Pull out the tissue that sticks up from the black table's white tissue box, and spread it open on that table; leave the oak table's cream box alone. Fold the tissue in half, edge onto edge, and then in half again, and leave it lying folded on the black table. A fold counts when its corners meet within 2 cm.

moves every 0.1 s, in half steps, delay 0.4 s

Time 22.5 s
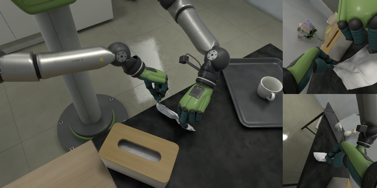C553 R513656365516593466595495530000t515542625i524548625m508550627r489543556l478542551e404598344 L533653335497594466567527569000t515459626i525451625m508451627r490457556l478458551e527607444

hold
hold
hold
hold
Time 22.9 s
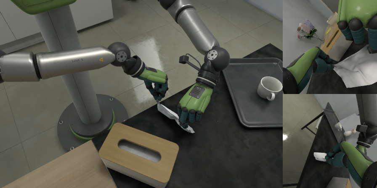C553 R513656365516593466595495530000t515542625i524548625m508550627r489543556l478542551e404598344 L533653335497594466567527569000t515459626i525451625m508451627r490457556l478458551e527607444

hold
hold
hold
hold
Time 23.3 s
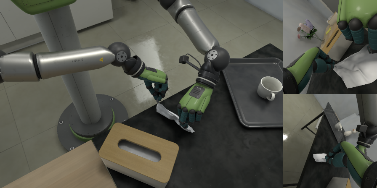C553 R513656365516593466595495530000t515542625i524548625m508550627r489543556l478542551e404598344 L533653335497594466567527569000t515459626i525451625m508451627r490457556l478458551e527607444

hold
hold
hold
hold
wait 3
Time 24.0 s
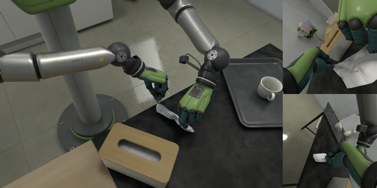C553 R513656365516593466595495530000t515542625i524548625m508550627r489543556l478542551e404598344 L533653335497594466567527569000t515459626i525451625m508451627r490457556l478458551e527607444

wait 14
R500502500 L501502501
R503510497 L510508504
R507516496 L520514508
R506520497 L523518508
R504522499 L520520508
R503522497 L516524507
R503520500 L509528505
